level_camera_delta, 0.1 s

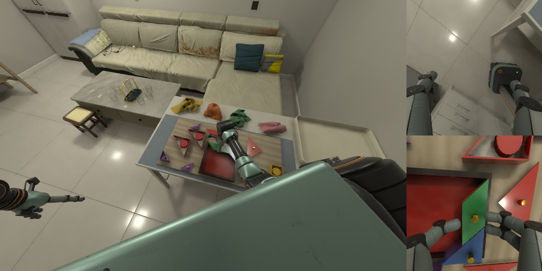R 103 771 437, -3 99 11, 17 -10 98, 38, tips 0 -31 131, 12 24 131, -12 25 130. L -573 606 69, 0 100 0, 94 0 34, 126, tips 0 75 145, 12 -74 147, -12 -74 147. Base. Head -20 56. Camera 1635, 0 83 56, 100 0 0

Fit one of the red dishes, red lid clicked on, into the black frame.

R500500500500500500494t500505499i500500500m500499500 L500500500 B500500500
